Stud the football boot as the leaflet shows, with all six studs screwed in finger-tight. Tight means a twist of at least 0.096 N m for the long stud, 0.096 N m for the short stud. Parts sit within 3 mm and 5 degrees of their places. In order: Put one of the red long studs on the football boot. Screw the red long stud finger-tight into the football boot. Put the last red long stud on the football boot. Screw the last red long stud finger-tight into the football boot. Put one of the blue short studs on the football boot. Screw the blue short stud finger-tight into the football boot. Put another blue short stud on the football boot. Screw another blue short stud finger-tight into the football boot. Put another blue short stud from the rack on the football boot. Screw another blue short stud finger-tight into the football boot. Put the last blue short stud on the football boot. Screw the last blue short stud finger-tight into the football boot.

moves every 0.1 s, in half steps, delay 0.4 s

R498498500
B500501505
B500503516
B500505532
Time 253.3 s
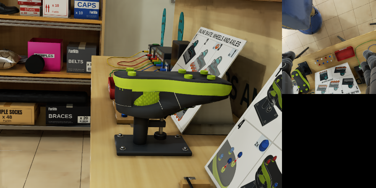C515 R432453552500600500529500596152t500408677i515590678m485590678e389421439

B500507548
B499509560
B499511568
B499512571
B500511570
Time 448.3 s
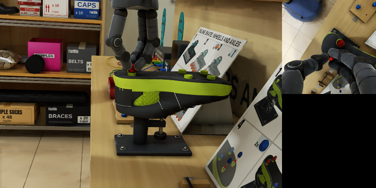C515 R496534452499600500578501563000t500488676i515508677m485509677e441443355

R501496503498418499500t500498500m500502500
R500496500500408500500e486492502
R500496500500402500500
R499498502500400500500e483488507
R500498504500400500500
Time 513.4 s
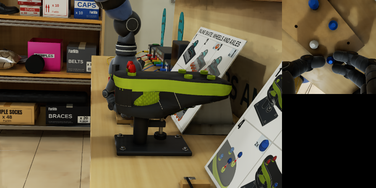C515 R492584505502600499577498436014t500481659i515518660m485517660e464442411

hold
hold
R499500502
hold
R497500501
R497500501
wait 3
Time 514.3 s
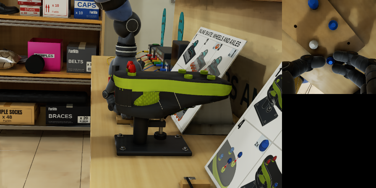C515 R492584505502600499577498436014t500481659i515518660m485517660e465442411

R497500501
hold
hold
R499502502
hold
R499498502
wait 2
R497498501
hold
Rt500499501
hold
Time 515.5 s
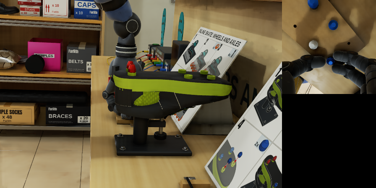C515 R492585505502600499577498436014t500481658i515518660m485517660e465442411

hold
R500498500
R502500501
hold
R499502502
hold
R497504501
hold
R497504501
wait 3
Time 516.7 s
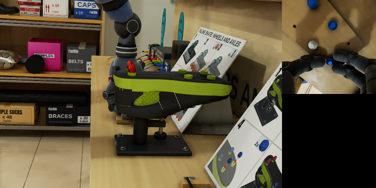C515 R492585505502600499577498436014t500481658i515518660m485518660e465443411

Rm500501500
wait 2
Rt500504501i500495500m500495500
R497502501
Ri500495500
Rt500499500i500495500m500500501
Ri500495500m500501500
Ri500500499m500499500
Rt500501500i500500499m500498500
Rt500504499i500500499m500497499
Ri500498499
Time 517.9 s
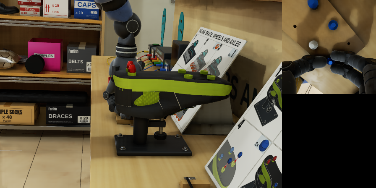C515 R492585505502600499577498436006t500484658i515512660m485514660e465443411

Rm500497499
Rt500503499i500497499
hold
hold
R497500501
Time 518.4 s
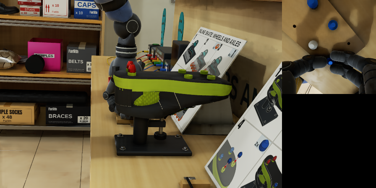C515 R492585505502600499577498436005t500485658i515511659m485513660e465443411

hold
R497498501
R497496501
hold
R499496502
hold
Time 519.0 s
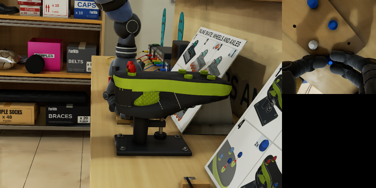C515 R492585505502600499577498436004t500485658i515511659m485513660e465443411

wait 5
R499496502
hold
R497496501
hold
R497496501
hold
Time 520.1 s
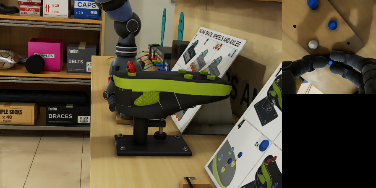C515 R492584505502600499577498436004t500485658i515511659m485512660e465442411

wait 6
R496496503
R496494503
hold
R499494502
hold
R499496502
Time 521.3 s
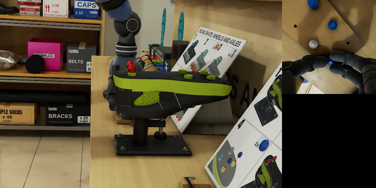C515 R492584505502600499577498436004t500485658i515511659m485512660e465442411

hold
hold
hold
hold
hold
R497496501
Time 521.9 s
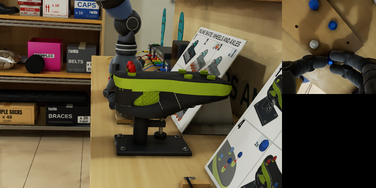C515 R492583505502600499577498436004t500485658i515511659m485512660e464442411

R499494502
R499490502
R497486501
R496482503
R496480503498502499500
R499476502
R500474500500502500500
R501470498500502500500
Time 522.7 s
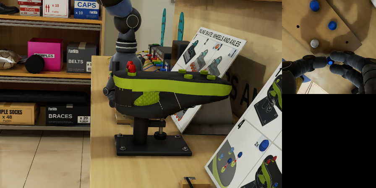C515 R492581505502600499577498436004t500485658i515511659m485512660e463441410

R500466500
R499462502500502500500
R499462502500504500500e480486495
R500462500
R499458502497504501500
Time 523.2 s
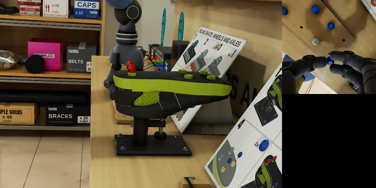C515 R492575505502600498575497434004t500485658i515511659m485512660e461439409

R500456500
R503454499500504500500t500503499m500497499
R504454496500504500500
R504454496500504500500
R504452497e493496487
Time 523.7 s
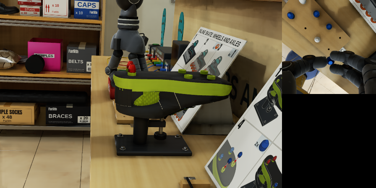C515 R493565505501600498573497432004t500485658i515511659m485512660e455435407

R504450496498504499500e503504481
R506450492
R507448490499504502500
R508446488499504502500
R511448487498506499500
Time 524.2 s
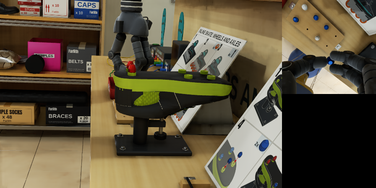C515 R494552503502600498572498430004t500485658i515511659m485512660e450432404

R513450487e490496493
R513450487498504499500e504504488
R518454482499504502500
R521454479499504502500
R522456478498504499500
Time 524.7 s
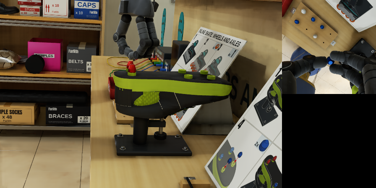C515 R497539500501600498568498427004t500485658i515511659m485512660e446430401

R525460477498506499500
R526464475
R529468474498504499500
R528474471498504499500
R528478471498504499500
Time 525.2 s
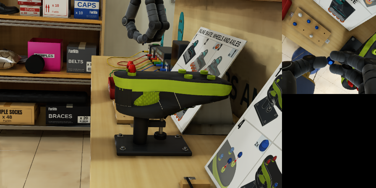C515 R503528494501600498566498425003t500485658i515511659m485512660e443429398

R530480470498504499500
R530484470498504499500
R530488470498504499500
R528492471498504499500
R527496473
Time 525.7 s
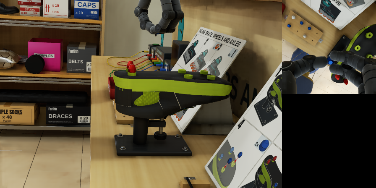C515 R511521486500600498563498422003t500485658i515511659m485512660e440427398

R526498475500502500500
R526500475500504500500
R524504474498504499500
R521508477
R516510481498502499500
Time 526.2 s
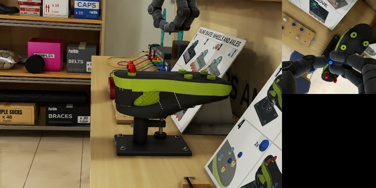C515 R519519478500600497560498420003t500485658i515511659m485512660e439427398

R512512486t500504498i500497500m500497499
R510514489500502500500
R508516493501502498500
R506516496i500496498m500497499
R501514498500502500500t500502500
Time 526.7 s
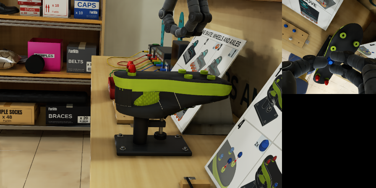C515 R525521472500600497558497419003t500485658i515511659m485512660e441428397

R496496503500500500500m500498499
Ri500498500m500498500
Rt500501500
Rt500501500
Rt500502500i500498500m500499500
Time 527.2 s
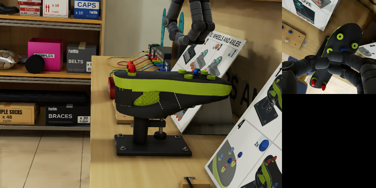C515 R527526470500600497557498418000t500490656i515507658m485508659e444431394

Rm500499500
Rt500497504i500503503m500504504
Rt500478517i500523518m500524518
Rt500449525i500558523m500552524
Rt500429516i500569516m500566517
Rt500442504i500552505m500559503
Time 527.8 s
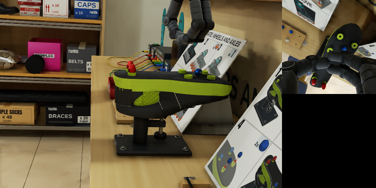C515 R527524470500600497557498418000t500491657i515505659m485506659e444430394

Rt500467496i500531496m500536495
Rt500486496i500517496m500518495
Rt500493497i500512496
Rt500498499i500503498m500501499
R499498502500510500500t500508499i500491499m500491499
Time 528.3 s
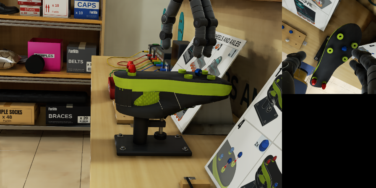C515 R527524470500600497557498418126t500424681i515572683m485572683e444430394

R500498500500522500500t500512500i500488500m500489500
R500498500500540500500t500512499i500489499m500490499
R500498500498556499500t500509500i500489500m500489500
R501498498498574499500t500506500i500489500m500489500
R503498499500592500500t500505500i500488500m500488500
